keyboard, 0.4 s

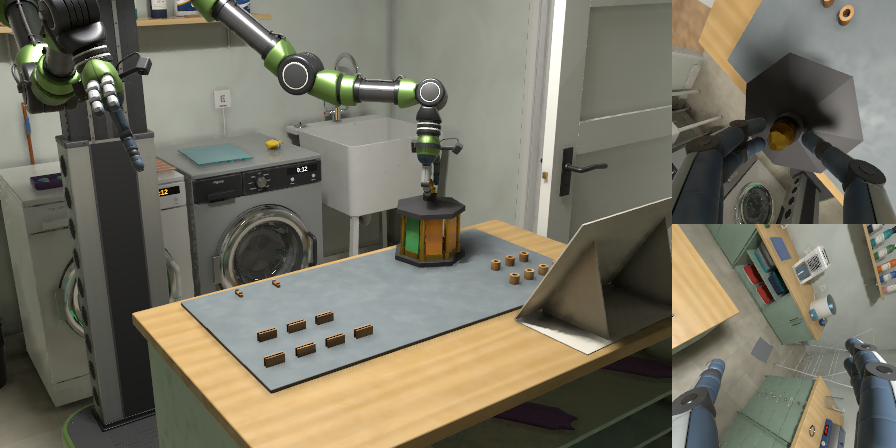R -333 225 1095, 40 59 -70, -6 -74 -67, 126, tips 0 -75 146, 12 74 147, -12 74 147. L 235 515 1806, 9 94 32, -28 33 -90, 38, tips 0 28 145, 12 -27 147, -12 -27 146. Base. Camera 1573, -1 32 95, 100 2 0

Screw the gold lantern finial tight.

L> d6 q48
